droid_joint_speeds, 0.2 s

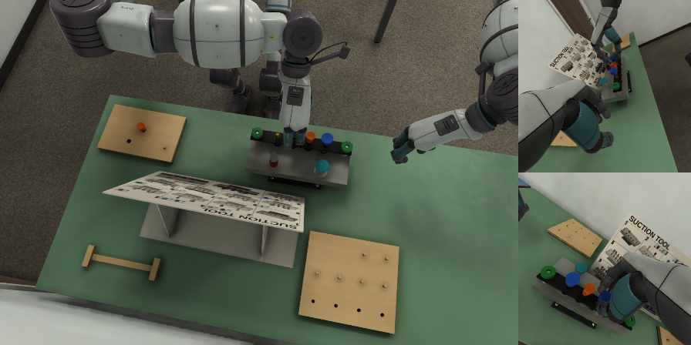R joints 138 3 -91 106 67 -95 101, 623 254 947, -2 -1 -100, 100 0 -2, 17, tips 21 39 153, 34 75 155, 9 78 155. L joints -22 94 66 95 124 -78 -58, 631 542 956, 0 0 -100, -42 91 0, 29, tips 21 -33 153, 33 -82 155, 9 -83 154. Torso joints 283. Base. Camera 1054 271 1772, -35 -10 -93, -19 98 -3

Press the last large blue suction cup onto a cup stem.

[-0.01, 0.00, -0.01, 0.00, -0.01, 0.00, 0.00, 0.98, 0.000, 0.000, 0.000, 0.000, 0.000, 0.000, 0.000, 0.000, 0.000, 0.00, 0.00, 0.00, 0.00, 0.00, 0.00, 0.00, 0.76, 0.000, 0.000, 0.000, 0.000, 0.000, 0.000, 0.000, 0.000, 0.000, 0.000, 0.000, 0.000, 0.00]
